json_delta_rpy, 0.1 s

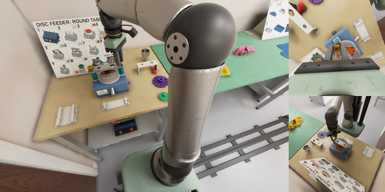R 494 107 159, 0 0 -100, -84 55 0, 25. Base. Camera 5 128 485, 59 -18 -79, -29 -96 0

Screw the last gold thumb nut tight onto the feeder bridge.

{"arm": {"rotation": {"roll": 0.1, "pitch": -0.1, "yaw": -0.3}, "grip": 0.33}}
